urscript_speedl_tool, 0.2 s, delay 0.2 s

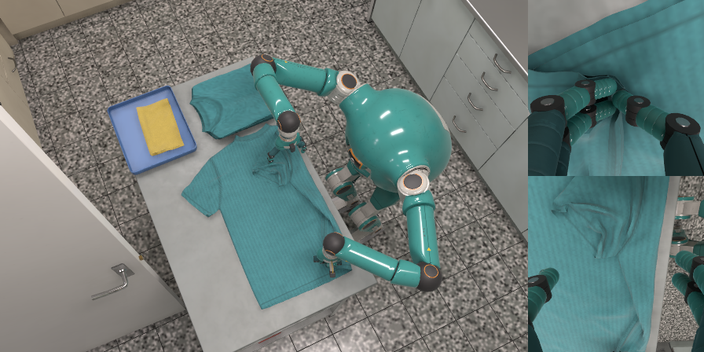R 67 1620 797, 0 100 0, 90 0 43, 109, tips 0 -64 145, 12 63 147, -12 63 147. L 212 1773 439, 0 100 0, -100 0 1, 0, tips 0 5 143, 12 -8 145, -12 -7 145. Base. Camera 1794, -1 92 40, 100 1 0

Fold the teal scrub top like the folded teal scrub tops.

speedl(in_tool([0.000, 0.000, 0.000, 0.00, 0.00, 0.00]), a=5) # right
rq_move(32) # right
set_thumb([0.000, 0.000, 0.000]) # right
set_index([0.000, 0.000, 0.000]) # right
set_middle([0.000, 0.000, 0.000]) # right
speedl(in_tool([0.010, -0.005, -0.044, -0.03, -0.03, 0.04]), a=5) # left
rq_move(255) # left
set_thumb([0.000, 0.000, 0.000]) # left
set_index([0.000, 0.000, 0.000]) # left
set_middle([0.000, 0.000, 0.000]) # left
set_base([0.000, 0.000, 0.00])
